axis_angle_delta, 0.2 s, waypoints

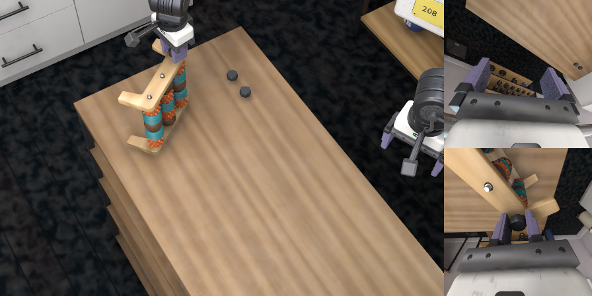R 471 -515 222, 0 0 -100, -26 -96 0, 28. L 508 89 385, 0 0 -100, 0 -100 0, 94. Camera 1292 206 1516, -44 -31 -85, -58 81 0

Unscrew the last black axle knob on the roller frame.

right position: 0.0 0.0 0.0; rotation: 0.00 0.00 1.00 6.0; gripper: 1.7
left position: 0.0 0.0 0.0; rotation: -0.03 -0.06 1.00 0.1
